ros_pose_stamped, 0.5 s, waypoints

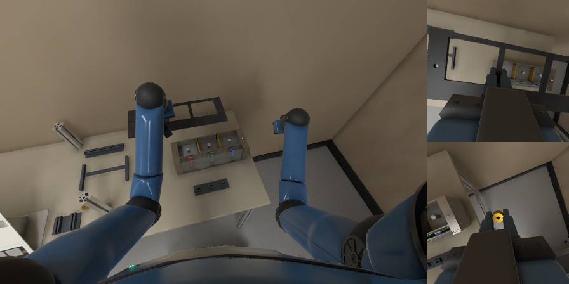R 601 -366 197, 44 -12 -89, -7 -99 10, 24. L 604 130 337, 43 4 -90, 14 -99 1, 12. Base. Camera 101 -7 908, 55 -6 -83, -10 -99 0
right_pose: {position: {x: 0.6009, y: -0.3656, z: 0.1969}, orientation: {x: 0.972, y: -0.024, z: 0.226, w: 0.058}}
right_gripper: {position: 0.0243}
left_pose: {position: {x: 0.6036, y: 0.1303, z: 0.3370}, orientation: {x: -0.973, y: -0.068, z: -0.219, w: 0.008}}
left_gripper: {position: 0.0118}
base: {forward: 0.0000, left: 0.0000, turn_left: 0.000}

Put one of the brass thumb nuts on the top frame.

right_pose: {position: {x: 0.6009, y: -0.3657, z: 0.1970}, orientation: {x: 0.972, y: -0.024, z: 0.226, w: 0.058}}
right_gripper: {position: 0.0002}
left_pose: {position: {x: 0.6006, y: 0.0110, z: 0.1779}, orientation: {x: -0.972, y: -0.080, z: -0.219, w: -0.003}}
left_gripper: {position: 0.0000}
base: {forward: 0.0001, left: 0.0005, turn_left: 0.000}
